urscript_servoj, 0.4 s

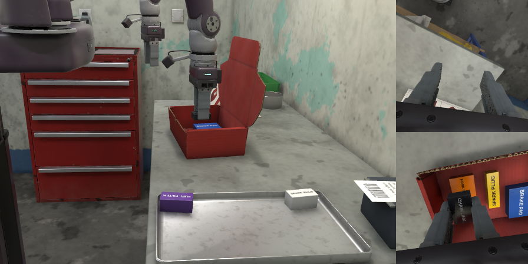R joints -19 39 27 97 -2 17 21, 415 -65 105, 0 -1 -100, 0 100 -1, 31. L joints 30 33 6 127 0 14 -22, 337 349 181, 1 1 -100, -14 99 0, 60. Torso joints 878. Base. Camera 176 -943 358, 24 92 -32, 97 -24 3
servoj([-0.3397, 0.6845, 0.4699, 1.6843, -0.0283, 0.3016, 0.3684]) # right
rq_move(171) # right
servoj([0.5243, 0.5683, 0.1016, 2.2118, 0.0072, 0.2439, -0.3859]) # left
rq_move(92) # left
set_torso([0.878])
set_base([0.000, 0.000, 0.0000])

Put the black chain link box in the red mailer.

servoj([-0.3430, 0.7102, 0.4739, 1.6647, -0.0104, 0.2892, 0.3567]) # right
rq_move(198) # right
servoj([0.5249, 0.5689, 0.1011, 2.2105, 0.0101, 0.2455, -0.3894]) # left
set_base([0.000, 0.000, 0.0001])
